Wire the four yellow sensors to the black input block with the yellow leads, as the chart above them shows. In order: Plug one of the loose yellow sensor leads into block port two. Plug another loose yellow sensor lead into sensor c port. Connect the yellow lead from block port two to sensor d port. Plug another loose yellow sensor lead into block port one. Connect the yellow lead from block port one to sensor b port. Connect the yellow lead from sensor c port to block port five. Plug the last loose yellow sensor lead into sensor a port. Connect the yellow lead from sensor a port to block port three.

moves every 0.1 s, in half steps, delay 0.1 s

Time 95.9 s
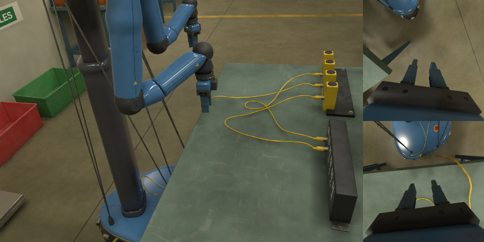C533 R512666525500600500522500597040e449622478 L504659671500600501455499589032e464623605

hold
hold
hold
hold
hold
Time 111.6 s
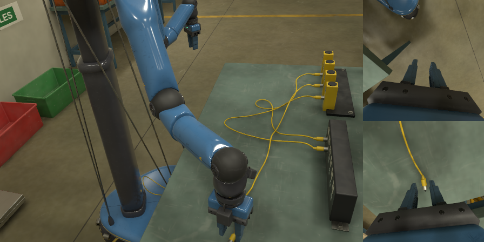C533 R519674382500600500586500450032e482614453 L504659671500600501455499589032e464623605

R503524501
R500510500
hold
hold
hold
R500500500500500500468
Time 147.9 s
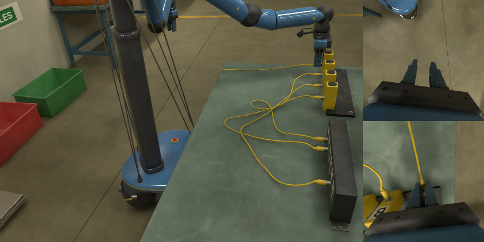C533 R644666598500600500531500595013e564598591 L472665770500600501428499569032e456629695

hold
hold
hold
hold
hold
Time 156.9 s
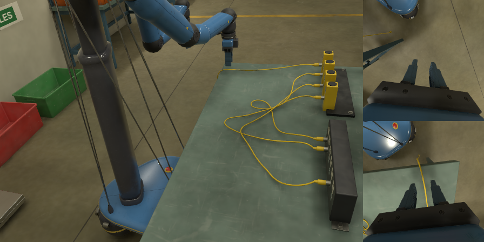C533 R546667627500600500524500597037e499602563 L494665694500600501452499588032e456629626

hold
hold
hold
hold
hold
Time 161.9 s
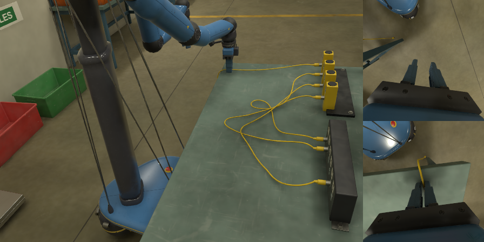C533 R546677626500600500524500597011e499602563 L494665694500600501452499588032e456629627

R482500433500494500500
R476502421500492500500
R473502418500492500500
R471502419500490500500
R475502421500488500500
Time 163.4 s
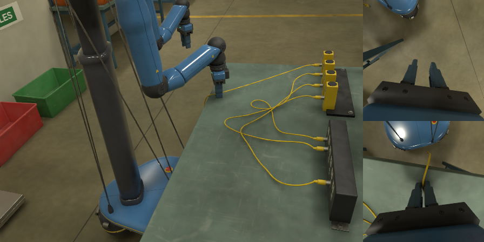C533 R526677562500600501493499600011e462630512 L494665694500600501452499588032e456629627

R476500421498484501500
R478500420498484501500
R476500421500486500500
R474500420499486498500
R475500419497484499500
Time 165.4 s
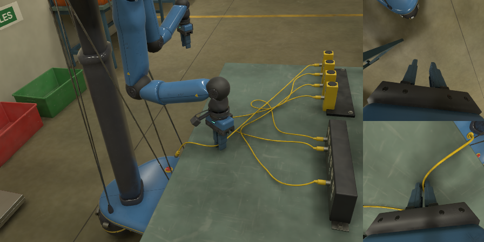C533 R520677475500600501442499582011e453630515 L494665694500600501452499588032e456629627

R510500418498490501500
R518502419498490501500
R520500425498492501500
R520500429500494500500
R517500446500496500500
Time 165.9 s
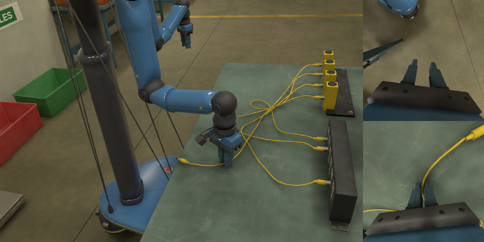C533 R523677452500600501435499576011e466630505 L494665694500600501452499588032e456629627

R512498464497496499500
R507498481
R504498494
hold
hold
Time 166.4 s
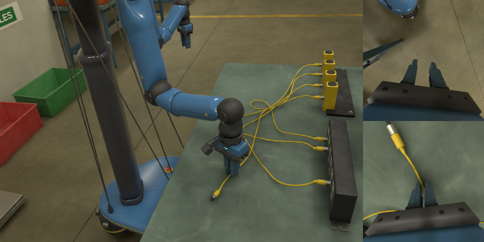C533 R526677443500600500433500574011e471629499 L494665694500600501452499588032e456629627

hold
hold
hold
hold
hold
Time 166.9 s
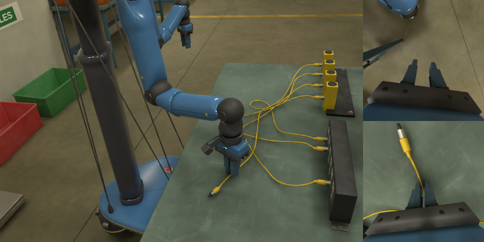C533 R526677443500600500433500574011e471629500 L494665694500600501452499588032e456629627

hold
hold
hold
hold
hold
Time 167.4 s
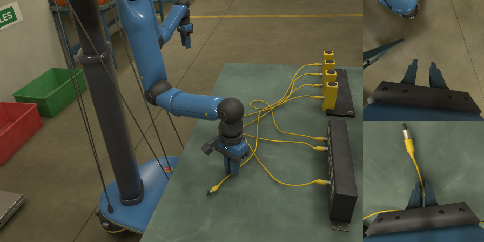C533 R526677443500600500433500574011e471629500 L494665694500600501452499588032e456629627

hold
hold
hold
hold
hold
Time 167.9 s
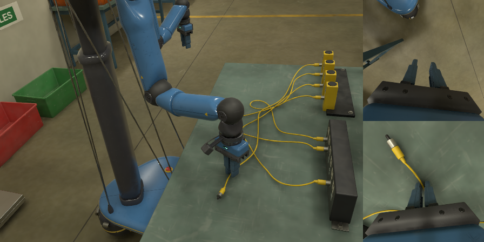C533 R526677443500600500433500574011e471629500 L494665694500600501452499588032e456629627

hold
hold
hold
hold
hold
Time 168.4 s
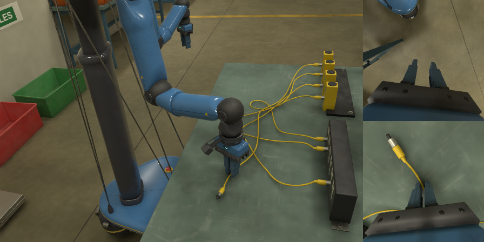C533 R526677443500600500433500574011e471629500 L494665694500600501452499588032e456629627

hold
hold
hold
hold
hold
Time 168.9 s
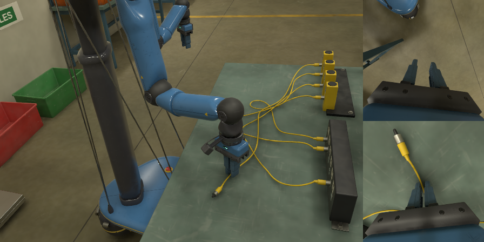C533 R526677443500600500433500574011e471629500 L494665694500600501452499588032e456629627

hold
hold
hold
R500488500500500500520
R501474502500506500500
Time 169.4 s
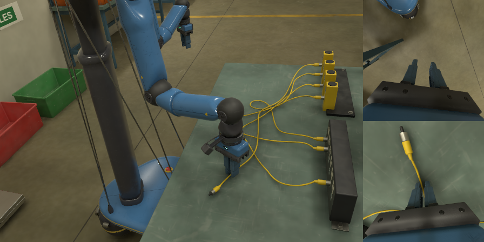C533 R526677443500600500433500574011e471629500 L494665694500600501452499588032e456629627

R503466501502528499500
R502464499503554497500
R499462498502576495500
R498464496502588495500
R497468493502592495500
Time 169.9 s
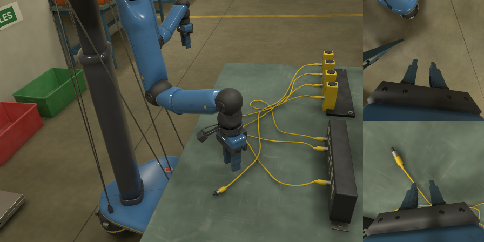C533 R527668443503600500465501594031e471628499 L494665694500600501452499588032e456629627

R494472487501592493500
R490478483499594494500
R487484477497594495500
R486492474497594495500
R483496473496594495500
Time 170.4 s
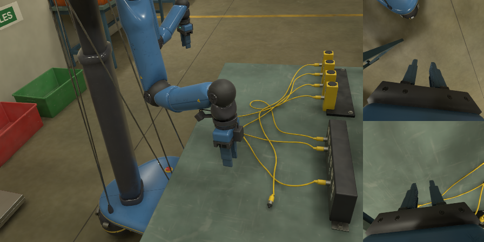C533 R524661438508600494559500580031e470629499 L494665694500600501452499588032e456629627

R481498474494594496500
R482498475494592496500
R479500474495592498500
R478502471494592501500
R478504471494590501500
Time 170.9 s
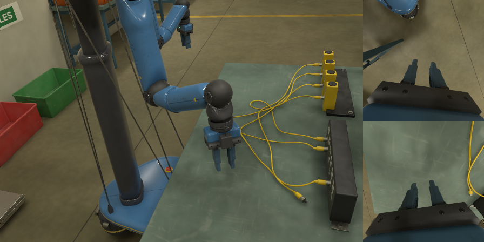C533 R519660431500599485600500503031e471628498 L494665694500600501452499588032e456629627

R478506473494582501500
R480510476495568503500
R484514481496552502500
R490516487498530501500
R494516492498512501500
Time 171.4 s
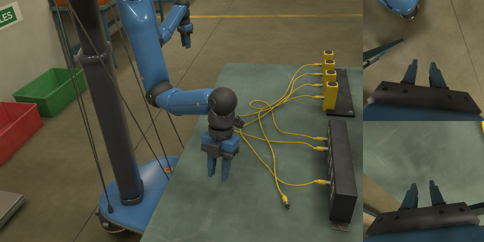C533 R514663424489598484583500444031e473628494 L494665694500600501452499588032e456629627

R496510495
hold
R500500500500500500500
hold
hold
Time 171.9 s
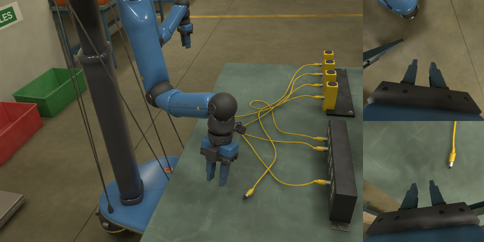C533 R513665423488598483580500439031e473628494 L494665694500600501452499588032e456629627

hold
hold
hold
hold
hold
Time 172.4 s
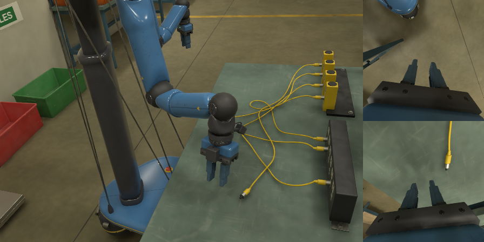C533 R513665423487598483580500439031e473628494 L494665694500600501452499588032e456629627

hold
hold
hold
hold
hold
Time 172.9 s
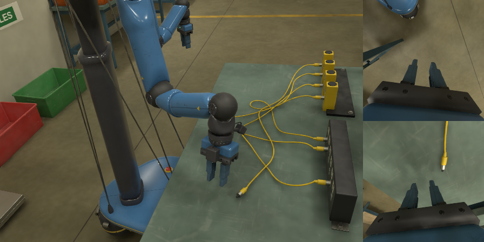C533 R513665423487598483580500439031e473628494 L494665694500600501452499588032e456629627

hold
hold
hold
hold
R503500501
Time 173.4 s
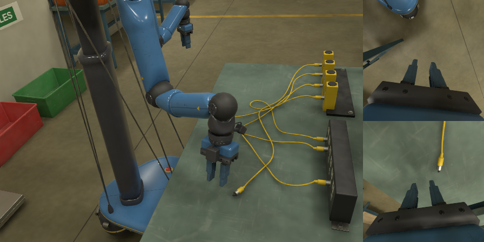C533 R513665423487598483580500439031e473628494 L494665694500600501452499588032e456629627

R516502501500504500500
R535506499500508500500
R558510497500516500500
R573516495500522500500
R560532496500520500500
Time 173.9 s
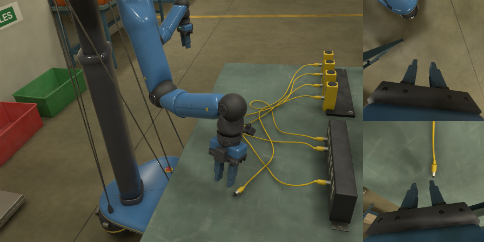C533 R521667423486598484575500434031e477626491 L494665694500600501452499588032e456629627

R535546499500514500500
R513542500
R503528501499502498500
R498514501
hold
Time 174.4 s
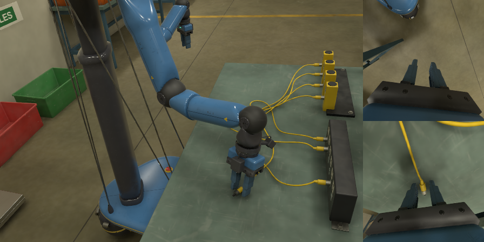C533 R530677422484598486567500426031e483624488 L494665694500600501452499588032e456629627

hold
hold
R498504501502500499469
hold
hold
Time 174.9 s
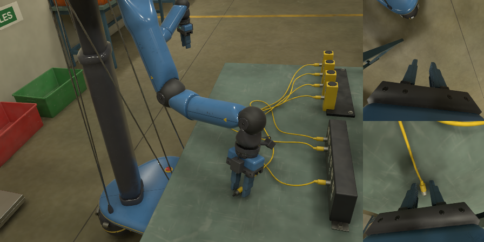C533 R530677422485598486567500426031e483624487 L494665694500600501452499588032e456629626

hold
hold
hold
hold
hold
hold
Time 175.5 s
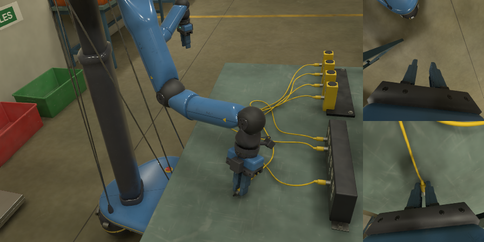C533 R530677423485598486567500426014e483624488 L494665694500600501452499588032e456629627

hold
R499496498
R499480498
R504456500500490500500
R513434505500474500500
R531434514500456500500
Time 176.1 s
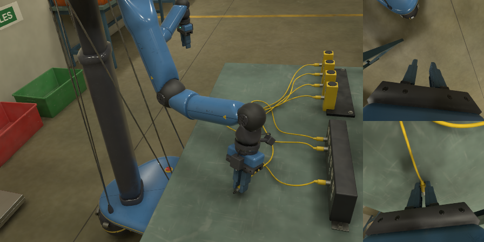C533 R530672422485598486569500428013e483624487 L494665694500600501452499588032e456629627

R550450527501438502500
R563468535501424502500
R565486536500420500500
R564496534499418498500
R560498534500416500500
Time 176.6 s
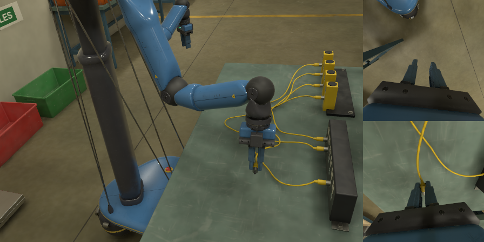C533 R546660431497598479599500489013e486624491 L494665694500600501452499588032e456629627

R560498534502416499500
R563500535502416499500
R567502535500416500500
R571504533499416498500
R575508529501420497500
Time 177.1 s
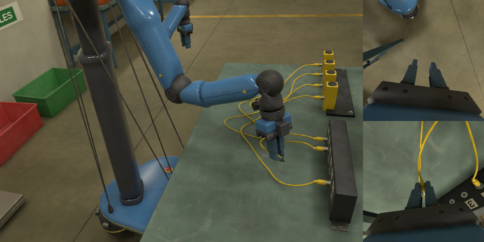C533 R562660440511598483581501558013e490623491 L494665694500600501452499588032e456629627

R576514522502428499500
R573518510500442500500
R566522496500462500500
R552518489499480498500
R535508490
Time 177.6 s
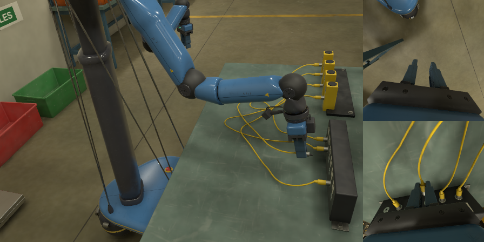C533 R584665444519598494532500595013e504615486 L494665694500600501452499588032e456629627

R519502493
R507498497500500500500
hold
R499500498
hold
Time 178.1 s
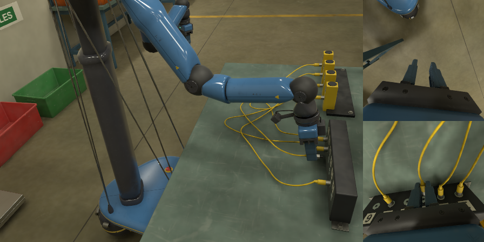C533 R587666442520598494530500595013e506613485 L494665694500600501452499588032e456629627

R502500495
R506500489
R508500485
R510500489
R510500493
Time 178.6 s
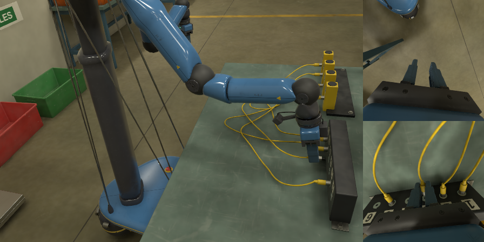C533 R589666440520598494530500595013e508612483 L494665694500600501452499588032e456629627

R512498497
R509500496
R501502493
R499504494
R499508498
